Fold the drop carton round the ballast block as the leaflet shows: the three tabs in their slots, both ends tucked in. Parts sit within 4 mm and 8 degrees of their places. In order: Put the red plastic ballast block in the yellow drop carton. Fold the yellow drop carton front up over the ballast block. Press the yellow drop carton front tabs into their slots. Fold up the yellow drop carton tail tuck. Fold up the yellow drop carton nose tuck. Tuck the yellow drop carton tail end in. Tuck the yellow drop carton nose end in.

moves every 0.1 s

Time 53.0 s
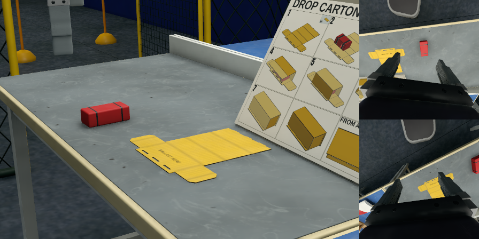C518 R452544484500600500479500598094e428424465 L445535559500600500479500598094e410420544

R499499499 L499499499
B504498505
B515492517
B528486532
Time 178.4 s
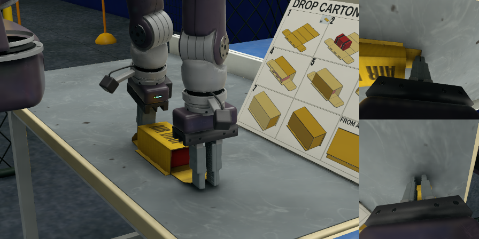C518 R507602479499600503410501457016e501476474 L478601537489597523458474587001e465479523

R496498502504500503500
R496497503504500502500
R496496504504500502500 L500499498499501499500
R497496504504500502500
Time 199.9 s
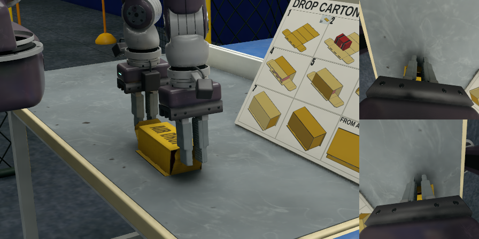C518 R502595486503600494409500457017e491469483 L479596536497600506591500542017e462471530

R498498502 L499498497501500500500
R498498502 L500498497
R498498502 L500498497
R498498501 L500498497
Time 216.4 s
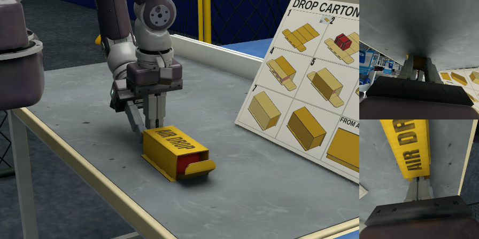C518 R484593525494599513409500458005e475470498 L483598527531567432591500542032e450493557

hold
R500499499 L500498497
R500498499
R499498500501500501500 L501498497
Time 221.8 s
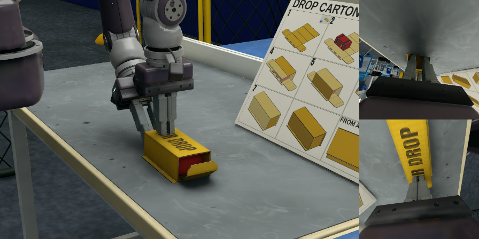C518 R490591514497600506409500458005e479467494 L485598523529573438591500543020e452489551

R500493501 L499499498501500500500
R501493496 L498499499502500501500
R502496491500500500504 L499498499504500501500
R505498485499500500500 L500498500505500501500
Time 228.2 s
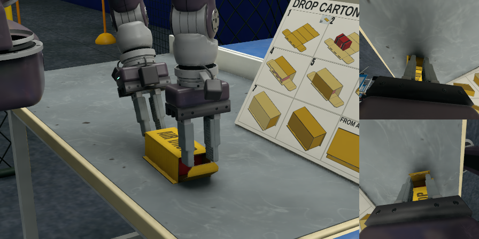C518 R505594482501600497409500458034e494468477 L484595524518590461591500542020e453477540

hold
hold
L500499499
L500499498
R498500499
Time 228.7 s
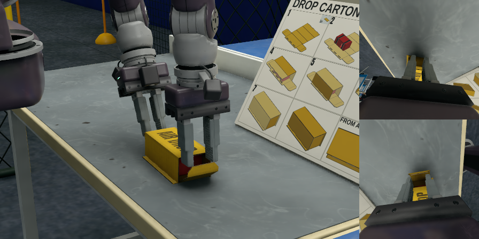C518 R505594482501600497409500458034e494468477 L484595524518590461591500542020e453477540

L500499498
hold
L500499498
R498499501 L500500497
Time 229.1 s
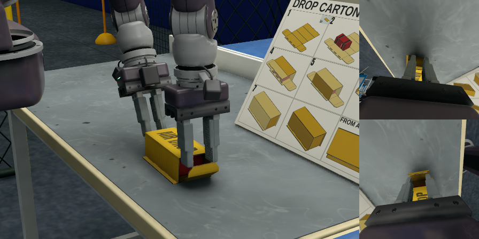C518 R504594482501600497409500458034e494468477 L484595524518591462591500542020e453477540

hold
L501499497
L501498497
L501498496
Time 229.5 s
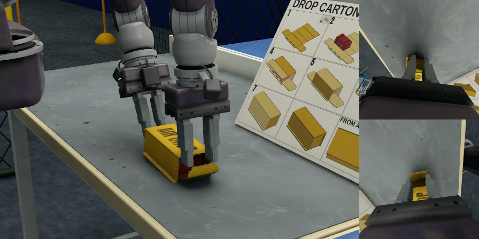C518 R504594482501600496409500458034e494468477 L485596523518591462591500542020e453477539

hold
R497500502 L501499497
L501499496
L502499496499500500500
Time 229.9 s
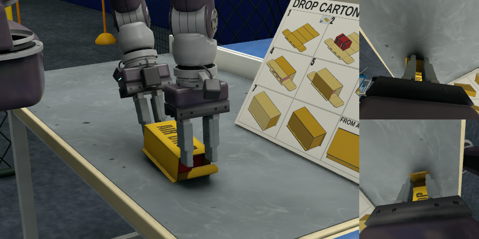C518 R504594482501600496409500458034e494468478 L485596523518591462591500542020e454477539

hold
R497500502 L502498495
hold
L502498495
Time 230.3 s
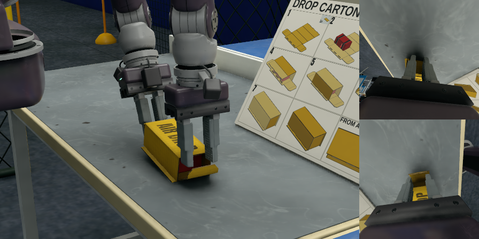C518 R504594482501600496409500458034e494468478 L485596523517591463591500542020e454477538

R496500503 L502498495
L502498494
R497500504502500500500 L503498494
L503498493
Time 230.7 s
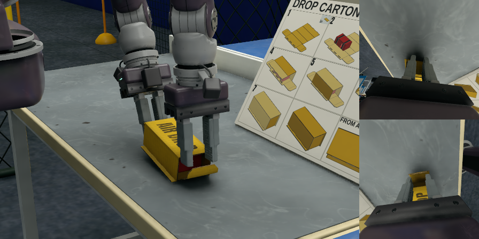C518 R504594482502600495409499458034e493467478 L485596523517591463591500542020e454477538

L503498493
R496501505 L503498493
L503498492
L504497492
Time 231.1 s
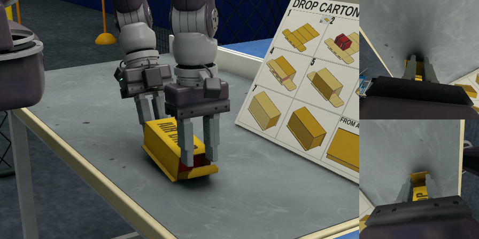C518 R505594482501600495409499458034e494467478 L485596522517592464591500542020e454477538

R495501506 L504497492
L504498491
hold
R499500500500500500500 L499499500500500500500
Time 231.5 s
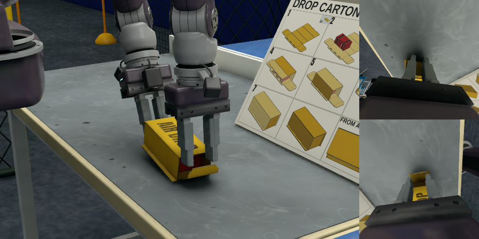C518 R505593482501600495409499458034e493467478 L485596522516592464591500542020e454477538

hold
hold
hold
R497499500
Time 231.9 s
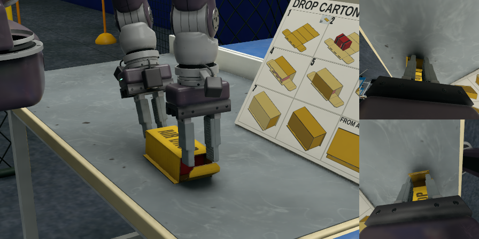C518 R505594482501600494409499458034e493468478 L485596523516592465591501542020e454477538

hold
hold
L500498499
L499498500
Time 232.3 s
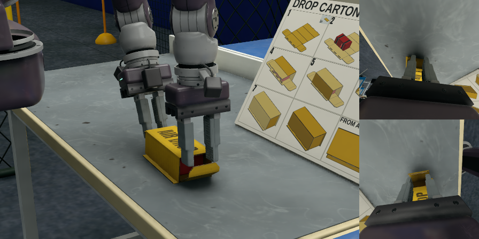C518 R505593482501600494409499458034e493467478 L485596523516592465591501542020e454477538

L499498501
hold
hold
L499499499499500499503
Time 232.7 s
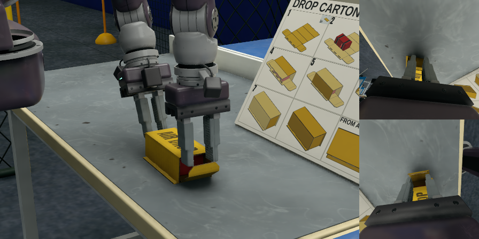C518 R505594482501600494409499458034e493467478 L485596523516592464591500542020e454477538

hold
L499499500500500500495
hold
L500499499500500500494
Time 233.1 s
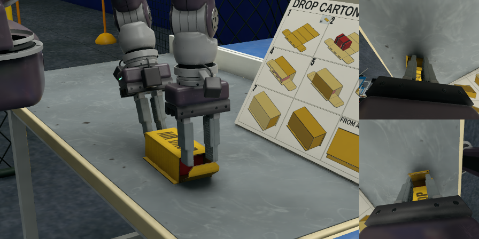C518 R505594482501600494409499458034e493467478 L485596523516592464591500542011e454477538

L499498499
L499498499500500500496
hold
L500498499
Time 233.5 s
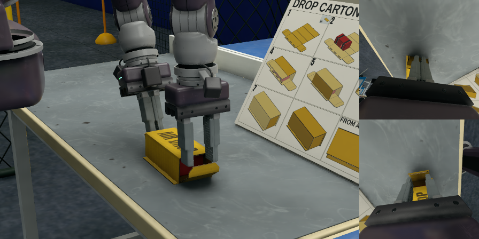C518 R505594482501600494409499458034e493467478 L485596523516592464591501542005e454477538

hold
hold
hold
R499500499501500500522
R499500499502500500536
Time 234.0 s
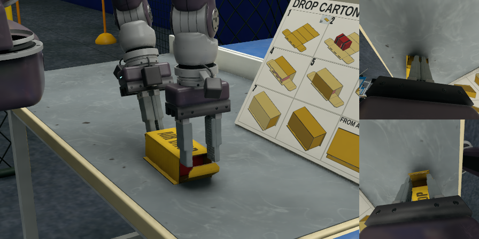C518 R505594482501600495409499458055e494467478 L485595523516592464591501542005e454476538

R499500499502500499500
R499500499502500499507
R498501500502500500500
R498501501502500501503
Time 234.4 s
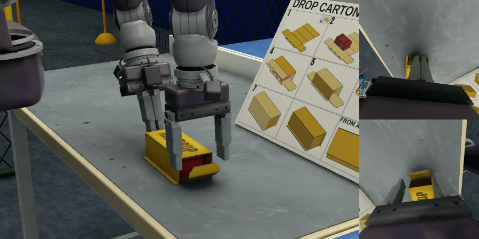C518 R505594482502600498409501458080e494468477 L485595523516592464591501542005e454476538

R498502501
R498503501
R497503502501500500500
R497503503501500500500
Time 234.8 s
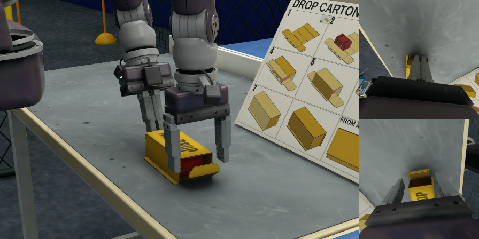C518 R504595483501600499409500458080e495469477 L485595523516592464591501542005e454476538

R497503503
R497503503
R496503504501500500500
R496504505
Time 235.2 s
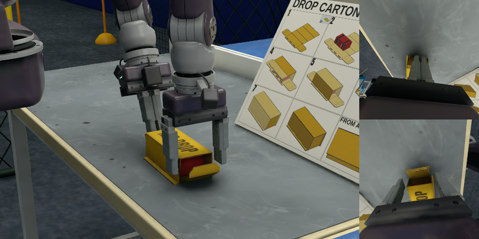C518 R503597485501600500409500458080e495470479 L485595523516592464591501542005e454476538

R496504505
R496504505500500500503
R496505505
R497506506501500500493
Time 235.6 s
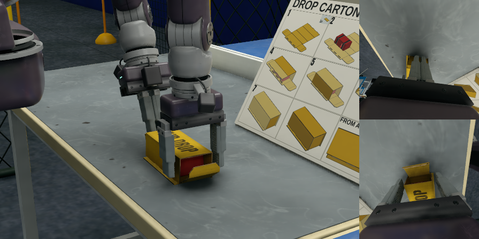C518 R502600487500600500409500458083e494472481 L485595523516592464591501542005e454476538

R496506506
R496505506
R497502504
hold
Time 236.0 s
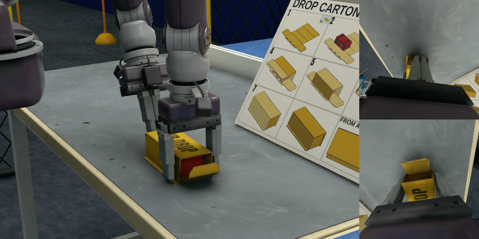C518 R501601490500600501409501458076e493475483 L485595523516592464591501542005e454476538

hold
R499500498500500500483
hold
hold
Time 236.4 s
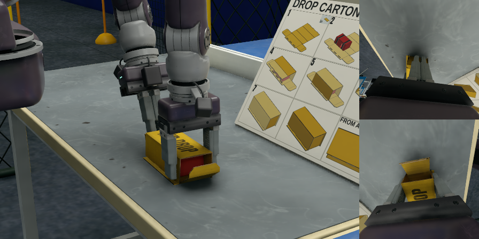C518 R501601490500600501409500458066e494475483 L485595523516592464591501542005e454476538

R499500500
hold
R499500500500500500492
hold
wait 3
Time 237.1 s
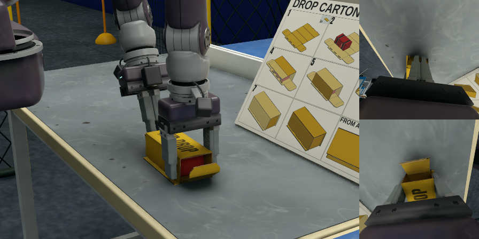C518 R501601490500600501409501458066e494475483 L485595523516592464591501542005e454476538

R498500499500500500514
R498500499500500500507
hold
R499499499
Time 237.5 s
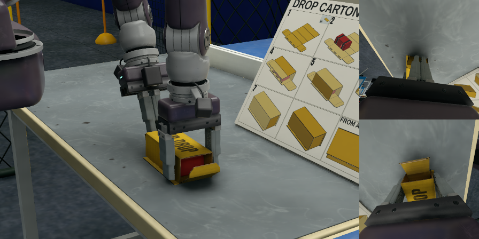C518 R501601490500600501409500458073e494475483 L485595523516592464591501542005e454476538

R499499499500500500507
hold
hold
hold
R500499500
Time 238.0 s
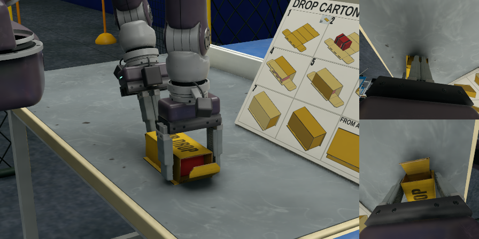C518 R501601490500600501409500458080e494475483 L485595523516592464591501542005e454476538

R500499500501500498500
R500498501502500496505
R499497500502500494500
R497497498503500493500
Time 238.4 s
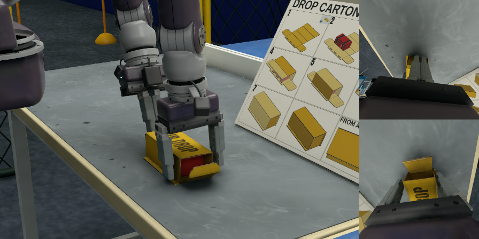C518 R502601490507600504410508458085e487475479 L485595523516592464591501542005e454476538

R496498497504500492500
R498497498504500490500
R499497498504500489500
R498497498504500491503e469510478
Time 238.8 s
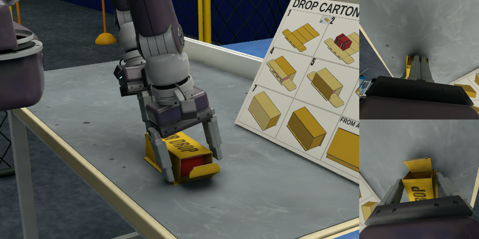C518 R502599490522597511412524459086e470479466 L485595523516592464591501542005e454476538

hold
R498500499500500499495
hold
R499500499500500500493
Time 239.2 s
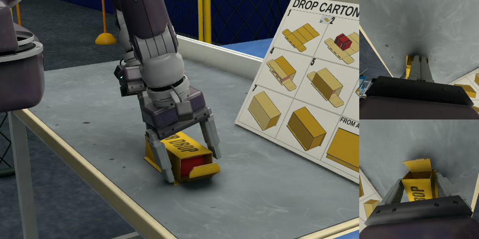C518 R502599490524596512413526459083e466481464 L485595523516592464591501542005e454477538

hold
hold
hold
R499499500500500500492
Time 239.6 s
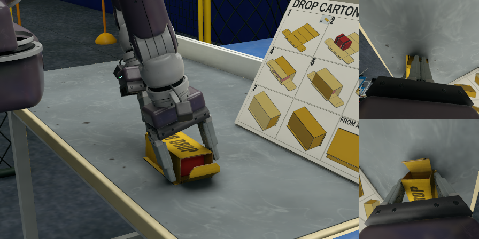C518 R502599490524596512413526459072e466481464 L485595523516592464591501542005e454476538

hold
hold
hold
R499500500500500500490
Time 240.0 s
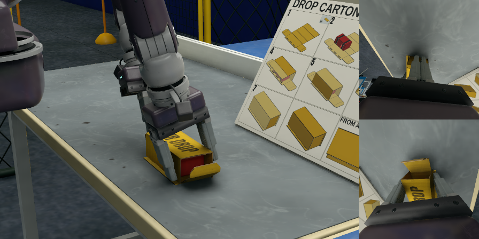C518 R502599490523597512413526459069e467480464 L485595523516592464591501542005e454476538

hold
hold
hold
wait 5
L499500499
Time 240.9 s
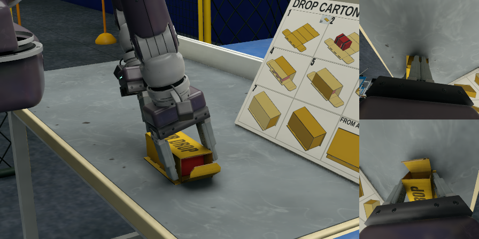C518 R502599490523597511413526459068e467480464 L485595523516592464591501542005e454476538

L499500498499500499500
R499500500500500500504
L500499498
L501499497
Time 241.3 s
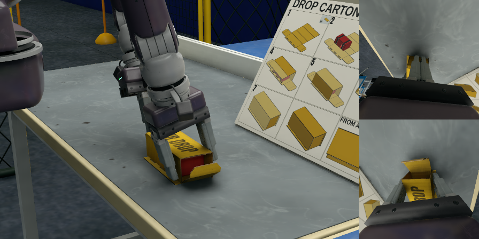C518 R502599490523597511413526459068e467480464 L485595523517592464591500542005e454477538

hold
L500500497499500499500
hold
L500499498
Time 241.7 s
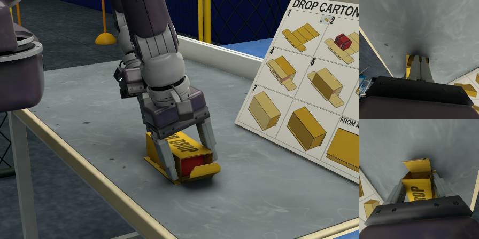C518 R502599490523597511413526459068e467480464 L485596522518591463591500542005e454477538

L500499497499500500500
hold
L500499498
L501499498499500499500
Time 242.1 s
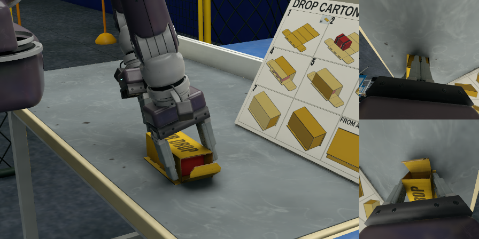C518 R502599490523597511413526459068e467480464 L486596521518591462591500542005e454477538

L501499497
hold
L500499498
hold
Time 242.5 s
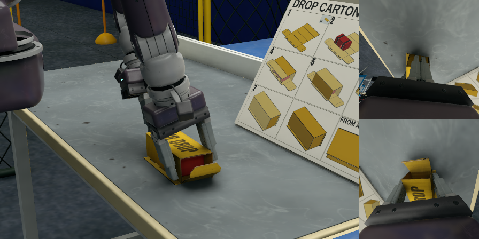C518 R502599490523597511413526459068e467480464 L486596521518591462591500542005e454478537

hold
hold
L499499498
hold
L500500498
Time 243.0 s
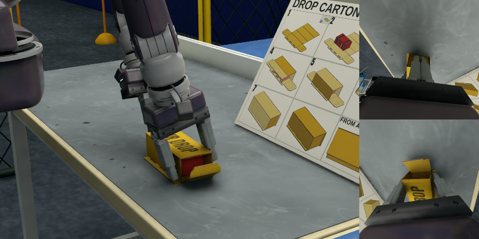C518 R502599490523597511413526459068e467480464 L486596521518591462591500542005e454478537

L500500498
L500499498
L500499498
hold
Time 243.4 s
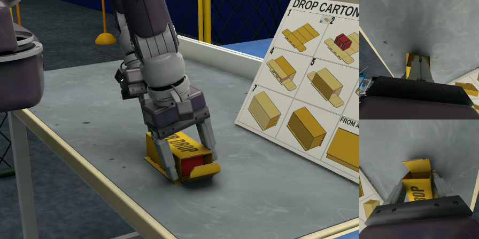C518 R502599490523597511413526459068e467480464 L486596520518591462591500542005e454478537

hold
L499500501
R499500500501500499514 L498499503
R499500500501500499504 L498499504
R499498500500500500500 L498499503
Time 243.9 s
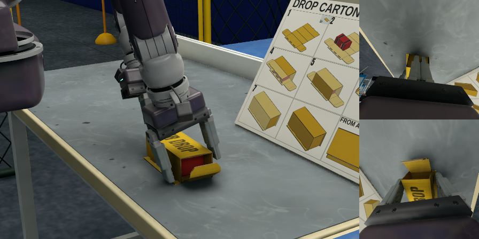C518 R502599490524596512413527459072e466481463 L486596522518591462591500542005e454478538

R499498500500500500512 L498497501
R499499499500500500514 L499495500502500501500
R500498497500500502500 L500492500504500502500
R501498495501500505500 L500490499505500502500
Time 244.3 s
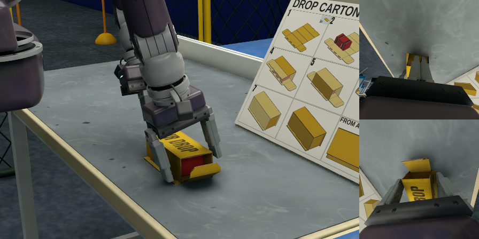C518 R502599490522597512412525459086e468479464 L486594522517592464591500542005e454475537

R502497493502499509500 L500490499505500502500
R503497491503499512500 L499490499505500503500
R504498489504499514500 L499490500506500503500
R503498487504499514505 L499491499506500502500
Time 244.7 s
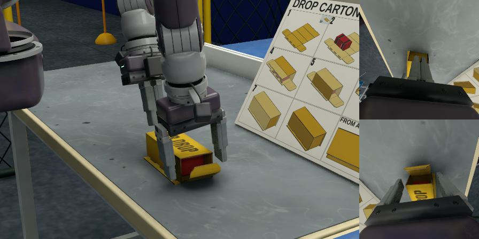C518 R504598486506599516410512458086e488473469 L486589522513595472590500543005e454470533

R500499491503500509500e530498495
L498498499
R498499500500500500497
hold
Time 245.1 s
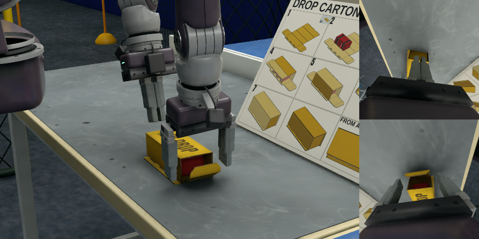C518 R504598484498598518409505459090e495472468 L486588522513596475590499543005e454468532

hold
hold
hold
hold
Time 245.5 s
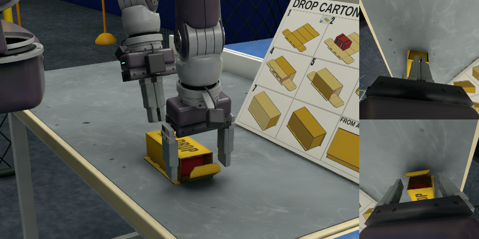C518 R504598484497598518409505458088e495472468 L486588522512596475590500543005e454468532

hold
hold
hold
R500499500
hold
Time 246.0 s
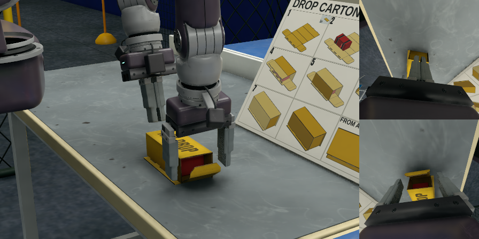C518 R504598484498598518409505458088e496472468 L486588522512596475590500543005e454468532

R499499500
hold
hold
R501499494505499504500 L506495485503500502500
R503499487509499507500 L513490470505500503500
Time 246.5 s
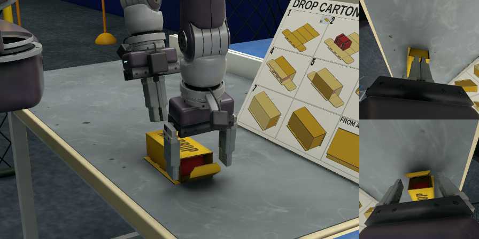C518 R504597483494597523409504458088e498472466 L488587518510597477590500543005e455467530

R504499483511499509500 L515490463506500503500
R504499485512499508500 L514491465505500502500
R503500487512500507500 L512492470504500502500
R503500489513500506503 L509495475504500502500
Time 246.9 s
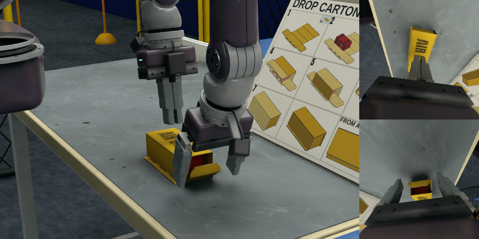C518 R507597476482590539410500457088e507476453 L494583503506599485591500542005e458465516

R503501490513500506500 L509498478503500501500
R503501490513500506494 L509499479503500501500
R503501492512501505500 L508500480503500501500
R501501495509501504492 L507500481502500501500
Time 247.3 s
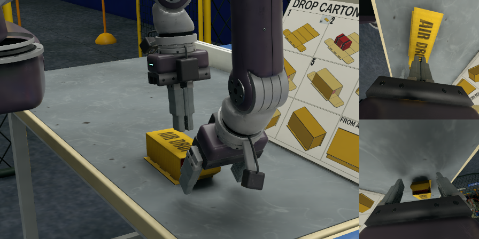C518 R509598472474579555409500458075e512483440 L499584494504599490591500542005e460467508

R500501499506500502500 L506499483502500501500
R499500502505500501481 L506500485
R498500502504500501500 L505501486501500500500
R499501501503500501476 L504501488502500500500
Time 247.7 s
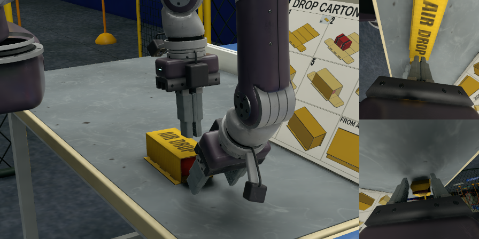C518 R509599472472575560409501458056e513487437 L501584488503600492591500542005e460470503

R499501502502500501500 L503501490
R498500502 L502501492
R498499502501500500500 L500501496500500500500
hold
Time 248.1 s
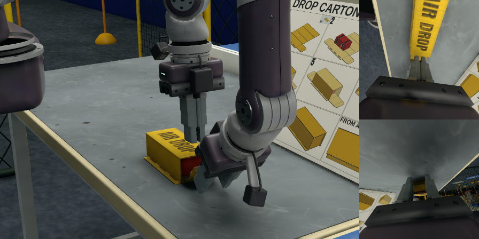C518 R508599473471573562409501457032e514488437 L503585484503600494591500542005e461472500

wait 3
L499499501
hold
L498499501
hold
hold
R498501502497500499500 L499499500
